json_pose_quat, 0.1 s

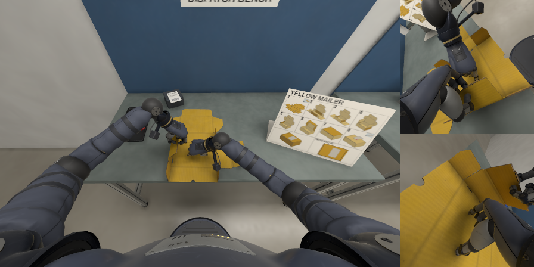R 478 17 14, 28 0 -96, 3 100 1, 58, tips 9 -4 124, 13 94 127, 6 45 63, -10 43 56, -22 42 51. L 481 108 118, 0 22 -97, -6 97 22, 0, tips 17 -34 106, 20 -49 108, 7 -45 63, -10 -43 55, -22 -42 51. Base. Head 0 52. Camera 120 -3 646, 63 0 -78, 0 -100 0
{"right": {"position": [0.478, 0.017, 0.014], "rotation": [0.140, 0.015, 0.990, 0.002], "gripper": 0.058, "thumb": [0.009, -0.004, 0.124], "index": [0.013, 0.094, 0.127], "middle": [0.006, 0.045, 0.063], "ring": [-0.010, 0.043, 0.056], "little": [-0.022, 0.042, 0.051]}, "left": {"position": [0.481, 0.108, 0.118], "rotation": [0.003, -0.031, 0.993, 0.112], "gripper": 0.000, "thumb": [0.017, -0.034, 0.106], "index": [0.020, -0.049, 0.108], "middle": [0.007, -0.045, 0.063], "ring": [-0.010, -0.043, 0.055], "little": [-0.022, -0.042, 0.051]}, "base": [0.000, 0.000, 0.000], "head": [-0.001, 0.899]}

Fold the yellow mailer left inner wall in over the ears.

{"right": {"position": [0.480, 0.012, -0.006], "rotation": [0.131, 0.013, 0.991, -0.004], "gripper": 0.043, "thumb": [0.014, 0.006, 0.126], "index": [0.015, 0.088, 0.128], "ring": [-0.010, 0.044, 0.056], "little": [-0.021, 0.041, 0.051]}, "left": {"position": [0.485, 0.146, 0.118], "rotation": [-0.003, -0.032, 0.999, 0.034], "thumb": [0.017, -0.037, 0.103], "index": [0.022, -0.035, 0.096], "ring": [-0.010, -0.043, 0.056], "little": [-0.021, -0.041, 0.051]}}
